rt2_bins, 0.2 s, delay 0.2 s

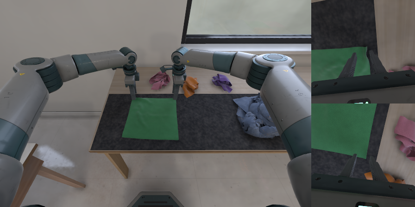R 709 -120 52, 0 0 -100, 100 0 0, 44. L 709 135 51, -1 0 -100, 100 0 -1, 44. Base. Head 0 49. Camera 135 0 628, 66 0 -76, 0 -100 0

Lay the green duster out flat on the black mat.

0 127 128 122 128 128 128 168 128 129 123 128 128 128 168 128 128 128 128 128
